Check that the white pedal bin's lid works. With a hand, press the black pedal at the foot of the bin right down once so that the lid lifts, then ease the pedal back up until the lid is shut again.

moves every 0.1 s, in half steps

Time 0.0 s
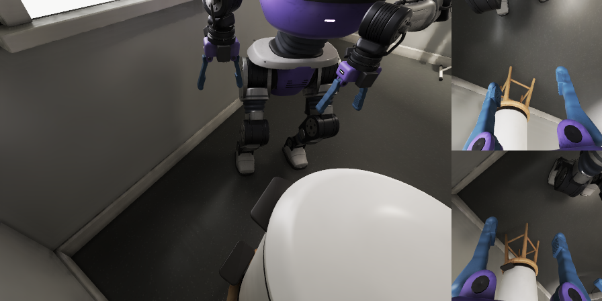C548 R498585392500600500598500517100e440492433 L582589375500600500599500517100e643535427

R500500500500500500475
R501500488498500499500
R503498468494498498460
R505496445490496497460
R508494427488496497460
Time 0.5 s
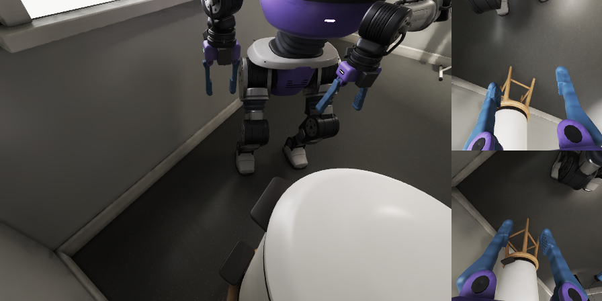C548 R499584383502600495598499519045e441494432 L582589375500600500599500517100e643535427

R508494413487496494500
R508494405483494493464
R511492401483494495500
R512492399483494495500
R510492399483494495500
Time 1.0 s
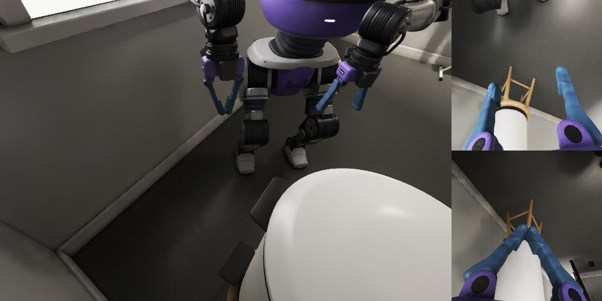C548 R501582356508598481597497525000e447503426 L582589375500600500599500517100e643535427

R510492399483494495500
R509492401481494493500
R509492401481494493500
R509492401483496495500
R510492399483496495500
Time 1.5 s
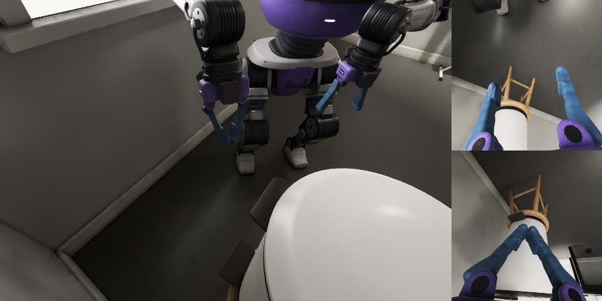C548 R504580328514593466595496530000e456511416 L582589375500600500599500517100e643535427

R510492399483494495500
R509492401481494495500
R509492401481494495500
R509492401483494495500
R508494407483496495500
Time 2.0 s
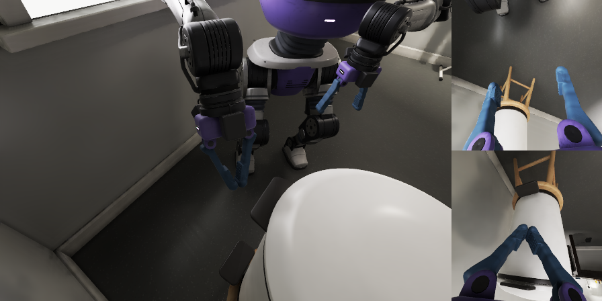C548 R507578300522585453593497537000e469515403 L582589375500600500599500517100e643535427

R506496419485496496500
R504496435488496497500
R503498453490498497500
R501500473
hold
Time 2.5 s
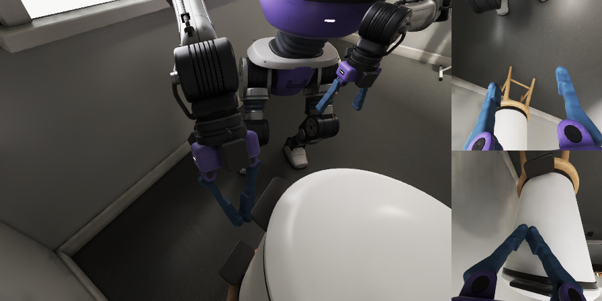C548 R508577287525581447592497539000e479515393 L582589375500600500599500517100e643535427

hold
hold
hold
hold
R498502499
hold
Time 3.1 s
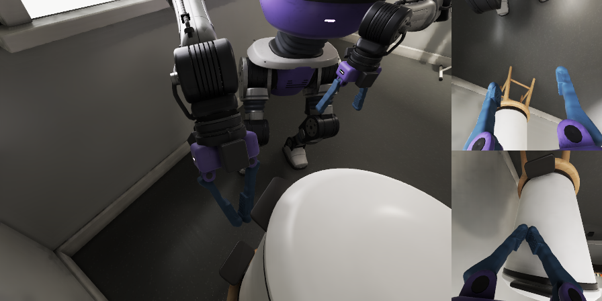C548 R507578287525581447592497539000e479515393 L582589375500600500599500517100e643535427

hold
hold
R502502501 L500504500
R500512500e496508501 L500512500e500512500
R500524500e496522501 L500522500e500524500
R498532499e498534501 L500532500e500536500
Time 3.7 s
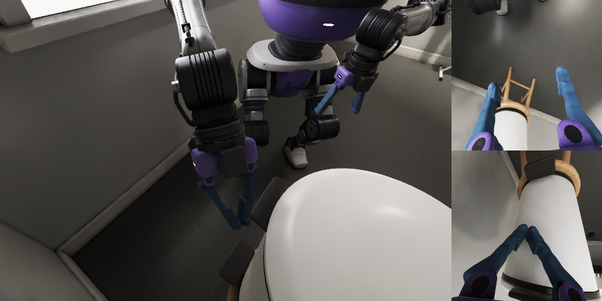C548 R507581287525581446592497539000e479517393 L582593375500600500599500517100e643537427

R500542500e499540502 L500542500e500540500
R500552500e504544501 L500550500e499542502
R502548499e504544499 L500548500e499542502
R500544500e502542501 L500546500e500542500
R498542499e499542502 L500542500e500540500
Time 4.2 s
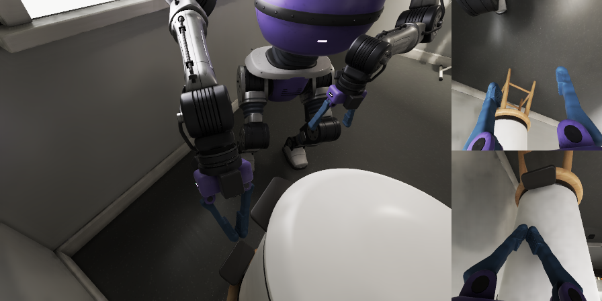C548 R507595287525581446592497539000e480529393 L582606375500600500599500517100e643549427

R500542500e499542502 L500540500e500540500
R500542500e498540501 L500542500e500542500
R500542500e498542501 L500542500e500542500
R500540500e499542502 L500542500e500542500
R500540500e499542502 L500540500e500540500
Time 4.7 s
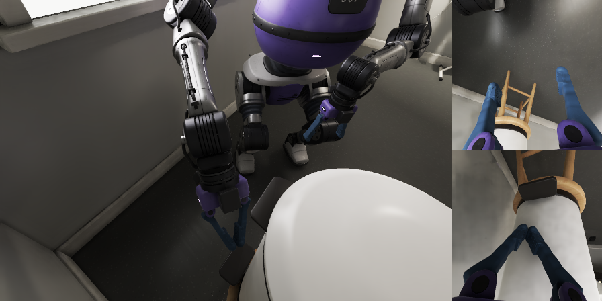C548 R508606287525581446592497539000e480541393 L582618375500600500599500517100e643561427

R500540500e499542502 L500540500e500540500
R500540500e498540501 L500538500e500540500
R500542500e498540501 L500540500e500542500
R498542499e500542500 L500544500e500542500
R500542500e499542502 L500542500e500542500
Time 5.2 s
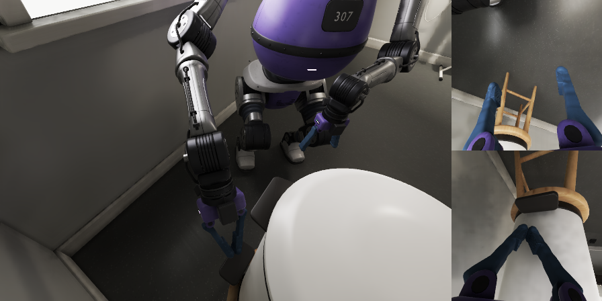C548 R507618287525581446592497539000e480552393 L582629375500600500599500517100e643572427

R502542501e499542502 L500540500e500542500
R500536500e498540501 L500536500e500542500
R500528500e493538502 L500528500e502540499
R500516500e495524503 L500516500e502524499
hold
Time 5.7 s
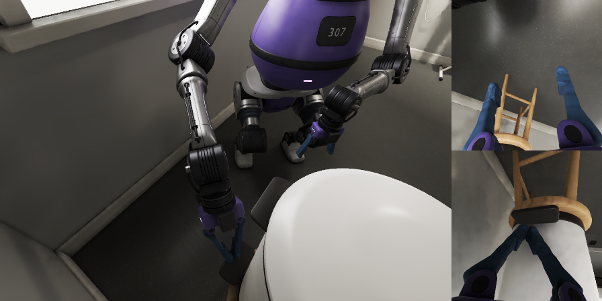C548 R508625287525581446592497539000e479562393 L582636375500600500599500517100e643583427

hold
R500502500
hold
L500502500
R502504501
R504512499
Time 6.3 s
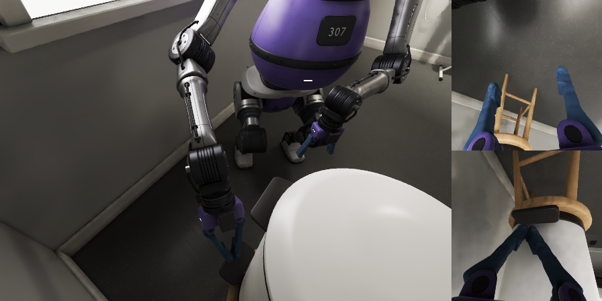C548 R508626287525581446592497539000e479562393 L582637375500600500599500517100e643582427

R506518500
R508520500
R506522500
R506522500
R502520501
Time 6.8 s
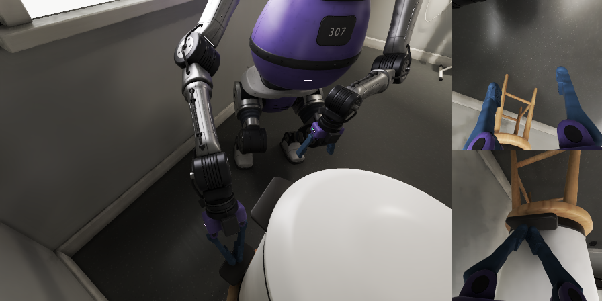C548 R510631287525581447592497539000e483564392 L582637375500600500599500517100e643582427

R500518500
R500518500
R500524500500500500500
R500530500
R500536500
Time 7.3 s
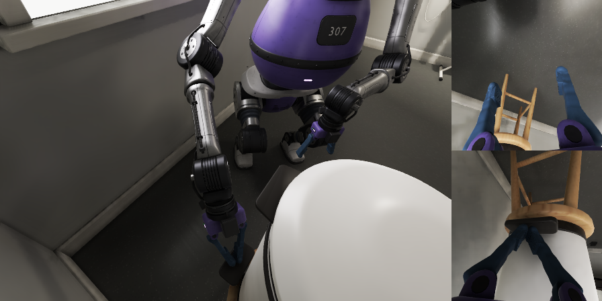C548 R509633287525580446592497539000e484564392 L582637375500600500599500517100e643582427

R500536500
R500536500
R500534500
R500532500
R500530500
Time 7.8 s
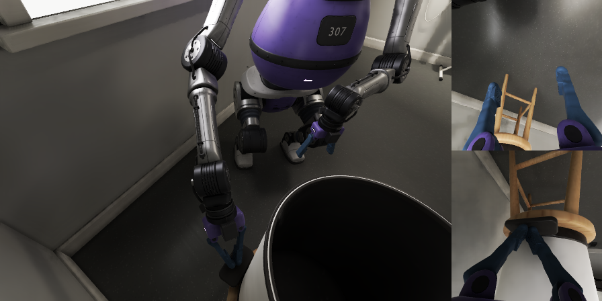C548 R509637287526580446592497539000e487565391 L582637375500600500599500517100e643582427

R500526500
R499520502
R499516502
hold
hold
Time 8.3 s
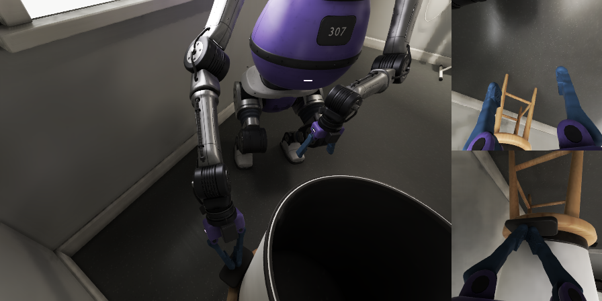C548 R510640287526580446592497539000e489565390 L582637375500600500599500517100e643582427

R499508502
R499506502
R499502502
R499498502
R499494502
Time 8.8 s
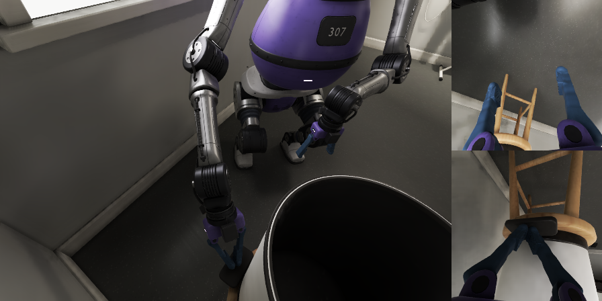C548 R510639287525580446592497539000e488566391 L582637375500600500599500517100e643582427

R500490500
R500490500
R500492500
R500492500
R500492500
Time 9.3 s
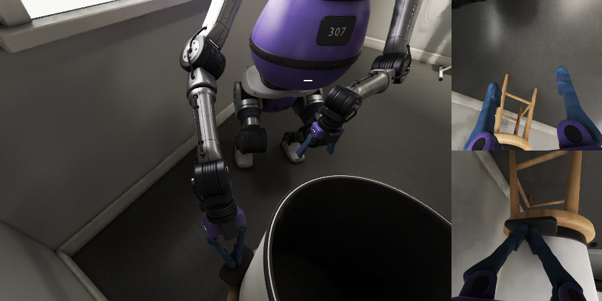C548 R510636287525581446592497539000e486565392 L582637375500600500599500517100e643582427

R501492498
R501492498
R500492500
R500494500
R500496500
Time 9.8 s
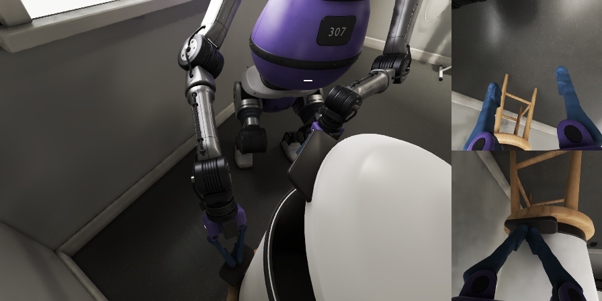C548 R510634287525581446592497539000e485565392 L582637375500600500599500517100e643582427

R500498500
R500502500
hold
R500506500
hold
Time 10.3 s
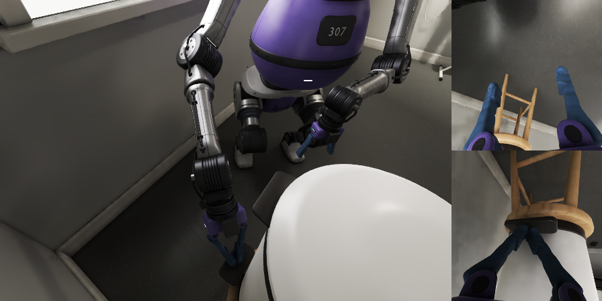C548 R510632287525580446592497539000e484564392 L582637375500600500599500517100e643582427

hold
hold
hold
R500510500
hold
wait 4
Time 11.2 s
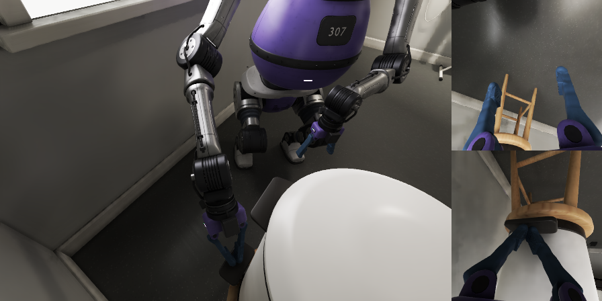C548 R510632287525580446592497539000e484564392 L582637375500600500599500517100e643582427

R500508500
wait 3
R500506500
hold
hold
R498490506
R498474516
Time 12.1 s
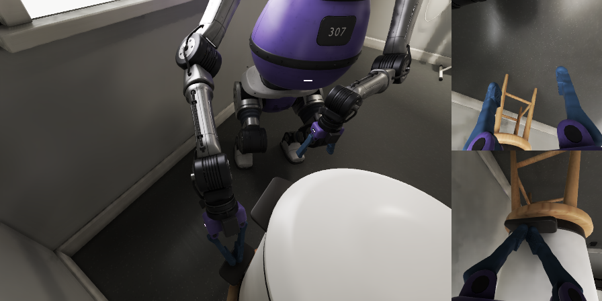C548 R509632287525581446592497539000e482564393 L582637375500600500599500517100e643582427

R494456536
R489448553500500500535
R487454567e424484556
R489466570501500498540
R490478557501498498540
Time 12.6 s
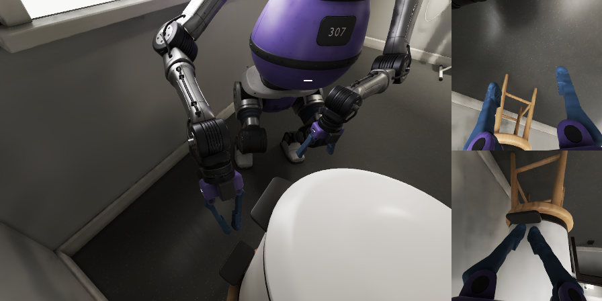C548 R507620302525580446592498538016e465562406 L582637375500600500599500517100e643582427

R492488542500498500540
R496496522500500500540
R500500506501500498540
R500500500501500498526
hold
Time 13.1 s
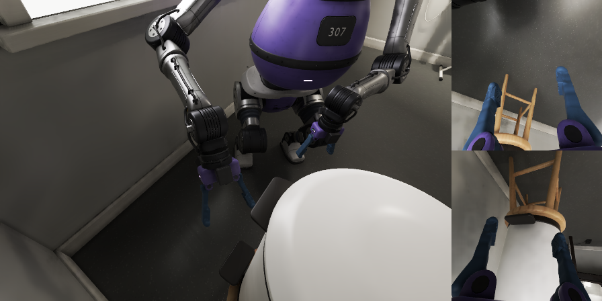C548 R506618308525580446592497539100e460560410 L582637375500600500599500517100e643582427

hold
hold
hold
R501500498
hold
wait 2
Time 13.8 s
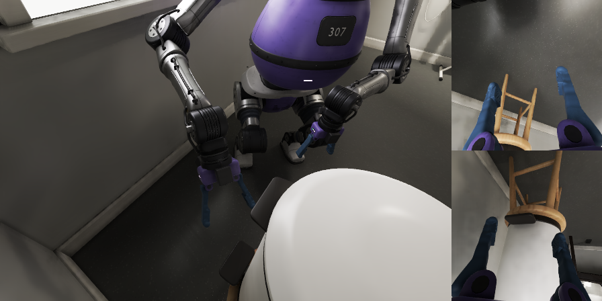C548 R506618308525580446592497539100e460560410 L582637375500600500599500517100e643582427

hold
hold
hold
hold
hold
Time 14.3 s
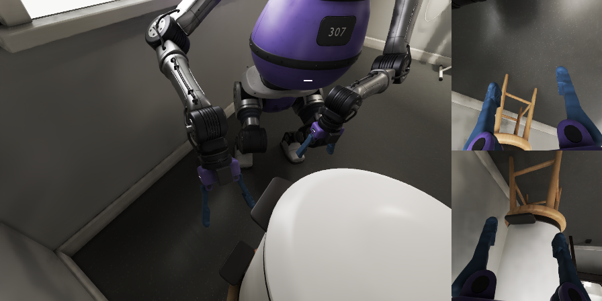C548 R506618308525580446592497539100e460560410 L582637375500600500599500517100e643582427

done
